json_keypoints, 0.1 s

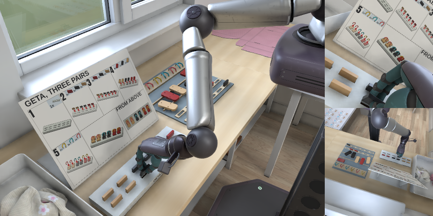R 384 406 58, 23 8 -97, 97 -11 23, 4, tips 14 36 124, 23 55 125, 6 55 125, -10 43 56, -22 42 51. Base. Camera 58 839 703, 41 -67 -61, -85 -52 0
{"arm": {"points": [355.4, 396.7, 173.9, 372.2, 407.7, 55.0, 395.0, 405.1, 60.4], "thumb": [14.4, 36.3, 124.5], "index": [23.4, 54.7, 125.5], "middle": [6.5, 55.1, 125.4], "ring": [-10.4, 42.7, 55.9], "little": [-22.0, 42.0, 51.2]}, "base": [0.0, 0.0, 0.000]}

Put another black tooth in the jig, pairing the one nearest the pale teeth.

{"arm": {"points": [356.4, 395.8, 172.1, 374.4, 407.2, 53.6, 393.7, 404.8, 58.0], "thumb": [14.9, 47.4, 121.2], "index": [22.9, 49.3, 123.5], "middle": [6.3, 49.9, 123.3], "ring": [-10.6, 43.0, 55.7], "little": [-21.3, 41.1, 50.8]}, "base": [0.0, 0.1, 0.000]}
